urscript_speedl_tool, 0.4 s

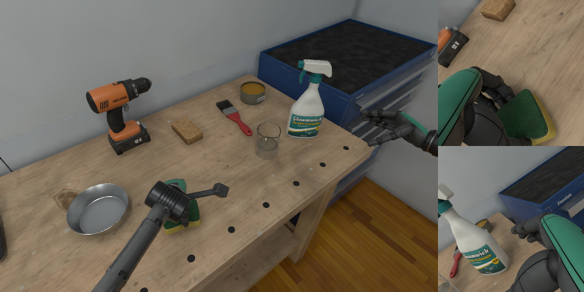R 420 495 581, -91 34 23, 19 -14 97, 96, tips 15 -12 123, 21 104 125, 4 106 125, -13 107 122, -28 105 102. L -105 591 375, 2 100 0, 23 0 -97, 48, tips 17 -9 125, 21 -73 125, 4 -73 125, -13 -69 122, -28 -69 110. Camera 615, -1 70 72, 100 2 0

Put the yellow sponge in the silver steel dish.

speedl(in_tool([-0.001, 0.001, -0.002, 0.00, 0.00, 0.00]), a=5) # right
rq_move(0) # right
set_thumb([0.000, 0.000, 0.000]) # right
set_index([0.000, 0.000, 0.000]) # right
set_middle([0.000, 0.000, 0.000]) # right
set_ring([0.000, 0.000, 0.000]) # right
set_little([0.000, 0.000, 0.000]) # right
speedl(in_tool([0.067, 0.061, 0.001, 0.00, 0.00, 0.00]), a=5) # left
rq_move(168) # left
set_thumb([0.000, 0.000, 0.000]) # left
set_index([0.000, 0.000, 0.000]) # left
set_middle([0.000, 0.000, 0.000]) # left
set_ring([0.000, 0.000, 0.000]) # left
set_little([0.000, 0.000, 0.000]) # left
